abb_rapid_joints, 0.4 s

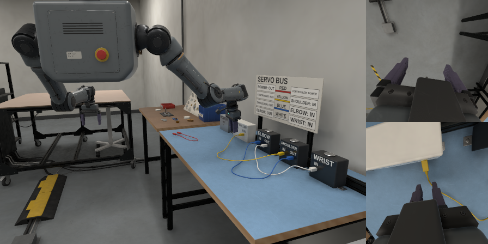R joints 15 39 31 59 -71 -67 105, 427 -666 883, 13 -14 -98, -96 -27 -8, 27. L joints 33 0 0 64 -2 -97 3, 611 239 901, 0 0 -100, 0 -100 0, 94. Torso joints 523. Base. Camera -978 -295 1263, 97 -4 -23, -5 -100 -1
T_ROB_R: MoveAbsJ [15.0,38.6,31.0,58.6,-70.6,-67.4,104.8], vmax, fine, tool0;
T_ROB_R: g_MoveTo 26.9;
T_ROB_L: MoveAbsJ [32.6,-0.4,-0.1,64.4,-2.3,-97.1,2.6], vmax, fine, tool0;
T_ROB_L: g_MoveTo 94.0;
Set_torso [522.5];
Set_base [0.0,0.0,0.0];

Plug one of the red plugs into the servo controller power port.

T_ROB_R: MoveAbsJ [13.4,37.7,31.3,61.4,-70.6,-67.5,106.0], vmax, fine, tool0;
T_ROB_R: g_MoveTo 31.9;
T_ROB_L: MoveAbsJ [32.6,-0.4,-0.1,64.5,-2.3,-97.1,2.6], vmax, fine, tool0;
Set_base [0.0,-0.2,0.0];
